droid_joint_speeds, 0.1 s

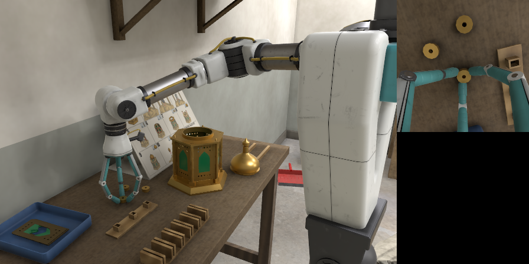R joints 89 19 -105 90 86 -74 -73, 607 -10 14, 0 0 -100, -82 57 0, 19, tips 0 -15 199, 15 9 199, -14 7 199. Torso joints 350. Base. Camera -82 499 511, 59 -74 -33, -79 -62 -1

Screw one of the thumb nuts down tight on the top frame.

[0.01, 0.04, 0.00, 0.07, -0.03, 0.03, -0.01, 0.98, 0.000, 0.000, 0.000, 0.000, 0.000, 0.000, 0.000, 0.000, 0.000, 0.000, 0.000, 0.000, 0.00]
